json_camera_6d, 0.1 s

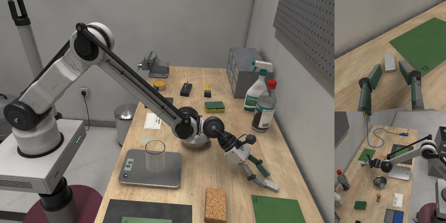R 336 234 823, 69 72 -8, -56 46 -69, 42. Camera 1558, 1 -83 -56
{"arm": {"position": [0.336, 0.234, 0.823], "rotation": [0.459, -0.521, -0.719, -0.560, 0.459, -0.690], "gripper": 0.042}}

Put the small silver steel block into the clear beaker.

{"arm": {"position": [0.341, 0.244, 0.826], "rotation": [0.460, -0.520, -0.720, -0.560, 0.458, -0.690], "gripper": 0.042}}
